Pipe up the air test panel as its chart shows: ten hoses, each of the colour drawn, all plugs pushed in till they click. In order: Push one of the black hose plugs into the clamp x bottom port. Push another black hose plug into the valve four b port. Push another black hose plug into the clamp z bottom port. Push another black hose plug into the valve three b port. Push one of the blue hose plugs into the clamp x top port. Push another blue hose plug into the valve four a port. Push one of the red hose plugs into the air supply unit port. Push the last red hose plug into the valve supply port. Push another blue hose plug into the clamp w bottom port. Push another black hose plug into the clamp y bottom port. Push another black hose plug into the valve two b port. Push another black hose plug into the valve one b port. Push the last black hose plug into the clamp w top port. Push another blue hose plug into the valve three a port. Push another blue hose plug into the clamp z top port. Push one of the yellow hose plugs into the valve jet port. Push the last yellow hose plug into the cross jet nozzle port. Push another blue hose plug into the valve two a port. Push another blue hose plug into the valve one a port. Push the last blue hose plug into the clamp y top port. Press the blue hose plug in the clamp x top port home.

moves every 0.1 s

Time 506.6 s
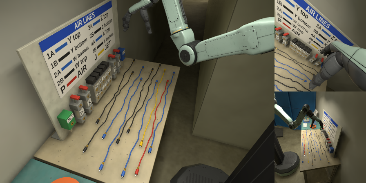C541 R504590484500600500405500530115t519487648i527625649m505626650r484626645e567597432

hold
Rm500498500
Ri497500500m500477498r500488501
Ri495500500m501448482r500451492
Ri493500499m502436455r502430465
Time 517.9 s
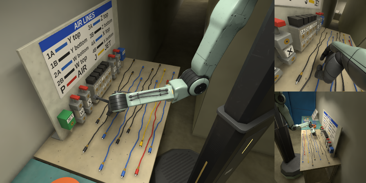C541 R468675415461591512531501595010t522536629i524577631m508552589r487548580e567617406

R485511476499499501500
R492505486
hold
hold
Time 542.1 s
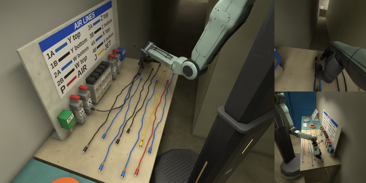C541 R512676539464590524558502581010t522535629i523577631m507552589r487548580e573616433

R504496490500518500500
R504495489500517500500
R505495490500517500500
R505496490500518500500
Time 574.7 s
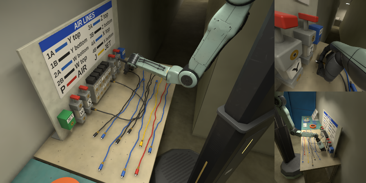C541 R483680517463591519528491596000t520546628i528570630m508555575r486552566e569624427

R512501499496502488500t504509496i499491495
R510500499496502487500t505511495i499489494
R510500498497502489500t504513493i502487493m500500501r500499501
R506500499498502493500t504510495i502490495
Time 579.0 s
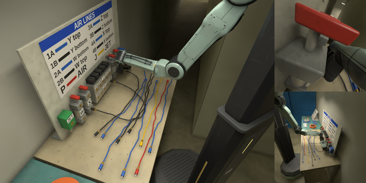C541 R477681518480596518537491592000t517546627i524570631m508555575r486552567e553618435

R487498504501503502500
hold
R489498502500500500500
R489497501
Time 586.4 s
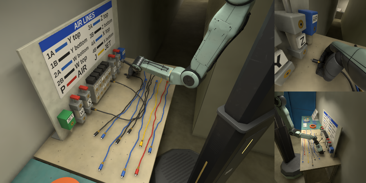C541 R487690516457590511530502595000t523545628i525569630m508553590r486549580e572624427

Rt501514492i502486492m500500496r500500496
Rt503521487i504480487
Ri504480488r500500497
R500500499t502516490i503484490r500500499
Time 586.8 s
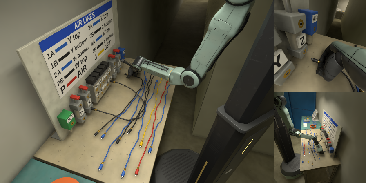C541 R487690516457590511530502595000t523547628i525567630m508553586r486549576e572624427

R500497499t501504497i501496497m500500501r500500502
R499496500t500492500i499507500m500500503r500500504
Rt499489501i497510501m500500504
R500499500t499488502i497511501
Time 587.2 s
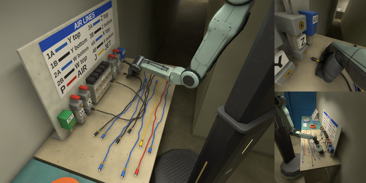C541 R487689516457590511530503595006t523538628i524575630m508552589r486549579e572625427

Rt500494501i499505501
Rt500499500i500501500
Rt500501500i500499500
hold
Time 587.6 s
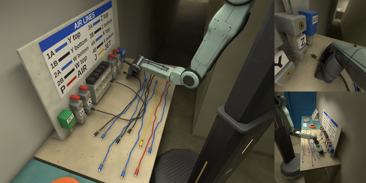C541 R487689516457590511530503595011t522535629i523578630m508553590r486549580e572625426

hold
hold
R500499506500502501500
R499498511500504501500
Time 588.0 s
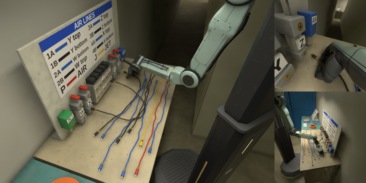C541 R487689518457589512532503595010t522535629i523577630m508553590r486549580e572624427

R496498512500503501500
R495500510500502501500
R497501506
R499500502500501500500
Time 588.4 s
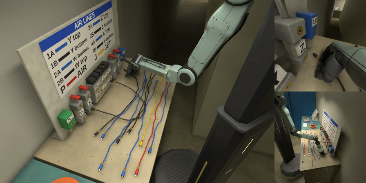C541 R486689521456589513534503594010t522535629i523577630m508553590r486549580e569623430

hold
hold
hold
hold
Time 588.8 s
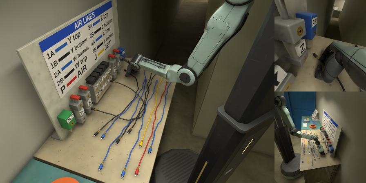C541 R486689521456589513535503594010t522535629i523577630m508553590r486549580e569623430

hold
R501503502
R501505503
R500504503
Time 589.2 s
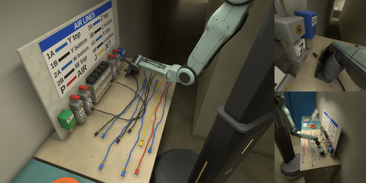C541 R486690522456589513535503594010t522535629i523577630m508553590r486549580e568623431

hold
hold
hold
Rt500502500i500498501
R501501500500500500500t500504500i500496501
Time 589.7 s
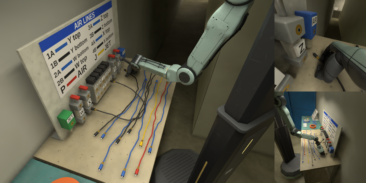C541 R486690522456589514535503594008t522536629i524576630m508553590r486549580e568623431

hold
R500502499t500503500i501495500
Rt500502500i501495500
Ri501495500
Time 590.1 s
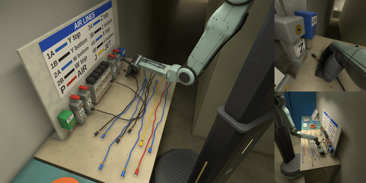C541 R486690522456589514535503594002t523540629i525570630m508553590r486549580e568623431

Rt500503500i500495500
Rt500503500i500495500
R501500500500501500500t499504500i500495500
R507492499500505500500t500504500i501495500
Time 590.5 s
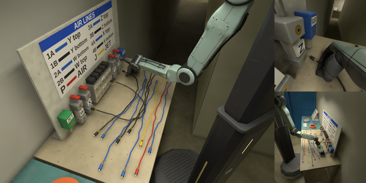C541 R486690522457589514536503593000t522543629i525565631m508553590r486549580e568623431

R512485499500510500500t500505500i501495499
R512487501500514500500t500505499i501494498
R510494502500517499500t501505497i501495497m500500499
R509499502499518499500t502514492i503487491m500500496r500500497
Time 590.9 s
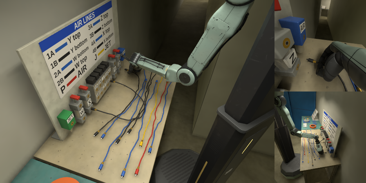C541 R492685523461589524556503583000t522544629i525563631m508553589r486549580e568623430

R508500503499518499500t503522486i504480485r500500496
R508500502500517499500t504524485i505478484m500500496
R508499501500517499500m500500496r500500497
R509500501499518499500m500500496r500500497
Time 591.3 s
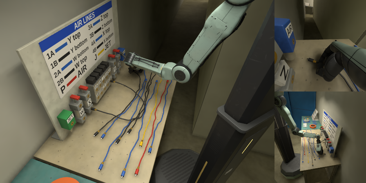C541 R496685524469589532576503565000t522545629i525563631m508553584r486549575e562621433

R508500503499518499500m500500496r500500497
R509500503499518499500m500500496r500501497
R509499502499518499500m500500496r500501497
R508499502499517500500m500500497r500501497
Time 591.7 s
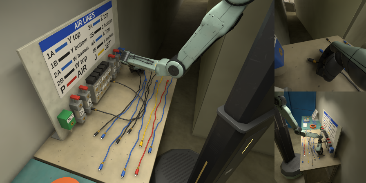C541 R500685526480590539591503541000t522545629i525563631m508553579r486550571e555618438

R508500502499517500500m500501497r500501497
R508502503499518499500
R506504504499517499500r500501498
R504508504499515500500r500501499
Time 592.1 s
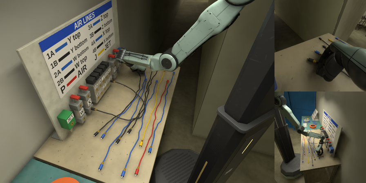C541 R504687528490590542599503516000t522545629i525562631m508554576r486551568e547612444

R503511504499511500500r500501499
R502507502500506499500
R501502500500502500500
hold
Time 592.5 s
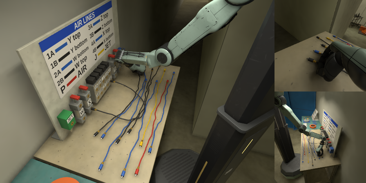C541 R505689529494590543600503508000t522545629i525562631m508554576r486552567e542608449

R500500500
hold
hold
hold
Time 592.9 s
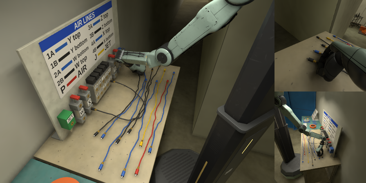C541 R504690529494590542600503508000t522545629i525562631m508554576r486552567e542607449

Rt503520488i504482487m500500501r500500501
Rt501508494i501496494m500499506r500498506
Rt501495499i499510499m499499510r500499506
Rt500490500i498514500m500499507r500497509
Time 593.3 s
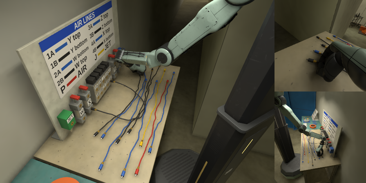C541 R504689529494590542600503508000t522544627i525568629m508552584r486550573e542607449

Rt500488502i498514501m500500503r500498508
Rt500493501i499507501m500500503
Rt500499500i500501500m500500505r500500502
hold
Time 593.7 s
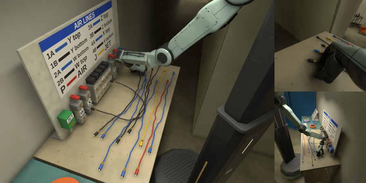C541 R504689529494590542600503508011t522535629i523578631m508552589r486548580e542607449

Rm500500502
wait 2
R500498500
R502488499500499500500
R503479497500497500500
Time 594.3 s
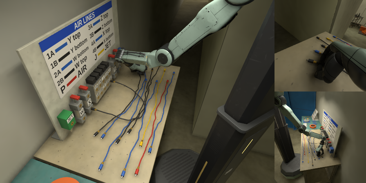C541 R505687528493590542600503509010t522536629i523577631m508552590r486548580e543609448

R505478494501493500500
R506482491501489500500
R507487491501489500500
R506491493501491500500
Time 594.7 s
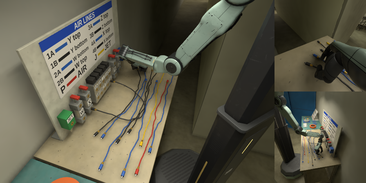C541 R507679525487590542597504522010t522536629i523577631m508552590r486548580e553617440

R503496495501495500500
R501499498
hold
hold
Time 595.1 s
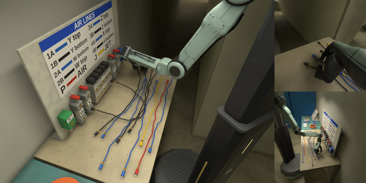C541 R508678524485590542596503527010t522536629i523577631m508552590r486548580e556618437

hold
hold
hold
R497504511499499499500
R494508522498498499500
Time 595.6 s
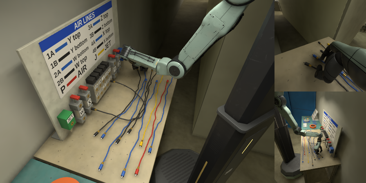C541 R507679525486590541596503527010t522536629i523577631m508552590r486548580e555618439

R492513528497498499500
R492518529497498499500
R495518521498498499500
R497516509
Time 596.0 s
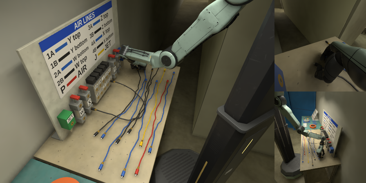C541 R504686537486592537595502530010t522536629i523577631m508552590r486548580e547610449

R499513502
R500509501500500501500
R500506500
R500502500
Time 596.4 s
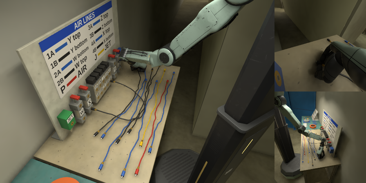C541 R504690538486592537595502530010t522536629i524577630m508552590r486548580e545608451

hold
hold
R500503500t500502500i500498500
Rt500504500i500496500
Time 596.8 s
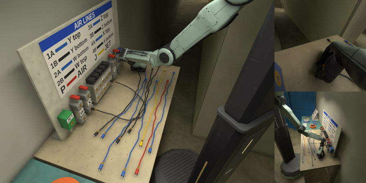C541 R504690538486592537595502530009t522536628i524577630m508552590r486548580e545608451

Ri500496501
R499503500i500496501
Rt500502500i501496501
Ri501496501
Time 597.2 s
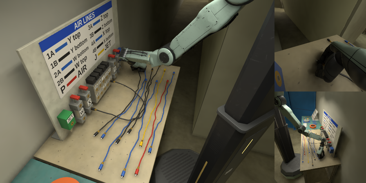C541 R504690538486592537595502530002t522540628i525571630m508552590r486548580e545608451

Rt500499500i500499500
Rt501506497i501494497m500500498r500500498
Rt501514493i502487492m500499496r500500496
R500503499t503521489i504481489
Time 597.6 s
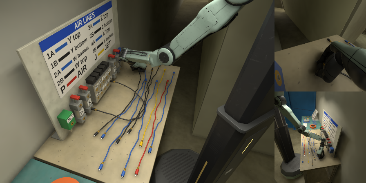C541 R503690538486592537595503530000t522542627i525568629m508552587r486548577e545608451

Ri503483490m500500496r500500496
Rt503520490i504481490m500500496r500500497
R500501499m500500496r500500497
R500500500i503481489m500500496r500501497
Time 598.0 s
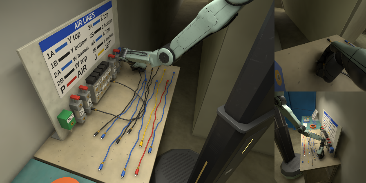C541 R503690538486592537595503530000t522543627i525568629m508552582r486548573e545608451

R501499500m500500496r500501497
R500498500
R500498500t503517491i503483490m500500497r500501497
Rt503513494i502487493m500500497r500501497
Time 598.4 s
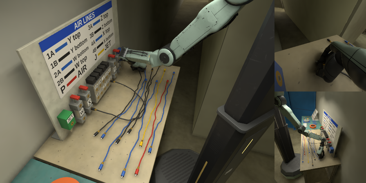C541 R504690538486592537595503530000t522543627i525568630m508552578r486550569e545609451

Rt502509496i501491495m500501497r500501497
Rt502508497i501492496r500501498
Rm500502499r500502499
hold
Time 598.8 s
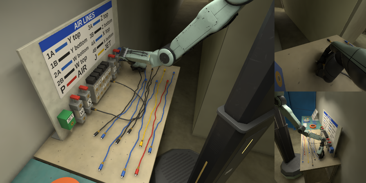C541 R504690538486592537595503530000t522542628i525568630m508554575r486552567e545609451

R500499500
R499491500500499500500
R499480499500498500500
R498472495499495499500t502509496
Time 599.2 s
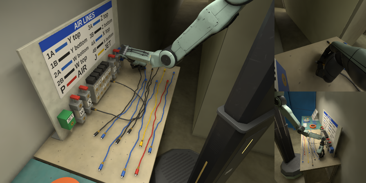C541 R503684537485592536595503532000t522542628i525568630m508554575r486552567e547610449

R497469492499490498500t503512494i502490494
R497470489499487497500t503514493i503487493
R498473486499485497500t503516491i503485491
R497475485499483497500t503518490i503483489
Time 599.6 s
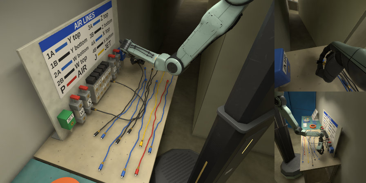C541 R502671531482593531586500551000t522542628i527568630m508554575r486552567e554616441

R496480486500482497500t503520489i501481488
R495486487500482497500t504520489
R495493486500482497500
R495498485500482497500i503482488
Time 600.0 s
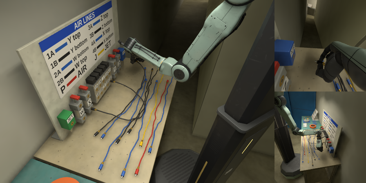C541 R500666525478594525568496573000t522543628i526568630m508554575r486552567e562621434

R495502485500482497500t503518490i502484489
R495506485501483497500t503514493i502487492
R494512485501483497500t503509496i501491495m500501499r500500499
R492517486500483497500t503508496i500492495
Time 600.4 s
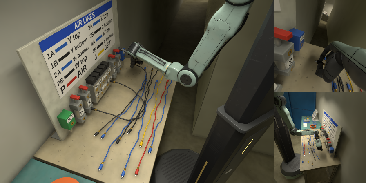C541 R497669518477595520546493588000t523542628i526568630m508555575r486552566e569624428

R486522489501483498500t503510495i500491494r500500501
R480525494501486498500t503513494i502489493m500499501r500500501
R479523499500492499500t502515492i502487492
R482516503500497500500t503517491i503485490
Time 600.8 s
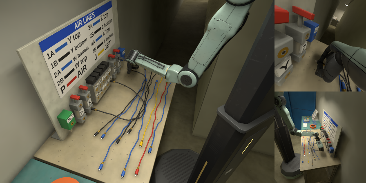C541 R489679515477596516530491595000t523542628i525568630m508554575r486552567e569624427

R490508503t503519490i504483489
Rt503520489i504481488
Rt503518491i504484490
Rt503514493i503487492m500501499r500500499
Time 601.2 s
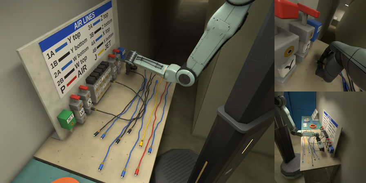C541 R488681516477596517530491595000t523543628i525568630m508554575r486552567e567623428

Rt502509496i502491495m500501498
Rt501508497i501492496m500500499
Rt501508496
Rt502508496m500500501r500500501
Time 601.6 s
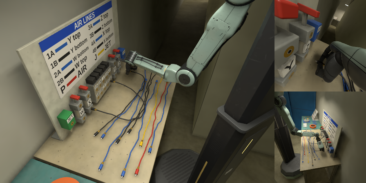C541 R488681516477596517530491595000t523542628i525568630m508554574r486552566e567623428

hold
hold
hold
hold
R499500500
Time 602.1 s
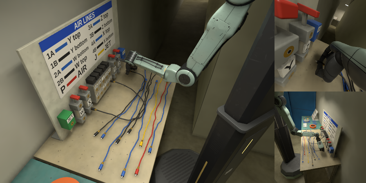C541 R488681516477596517530491595000t523542628i525568630m508555575r486552567e567623428

R492499503500501501500
R484498505501503502500
R481498506
R482499506500502501500
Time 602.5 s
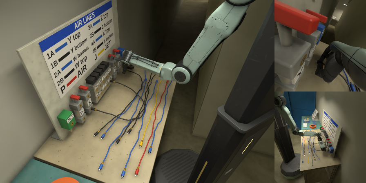C541 R481680518475595518533491594000t523542628i525568630m508555575r486552567e561621431

R487499504
R492500502
R494500502
R494500502
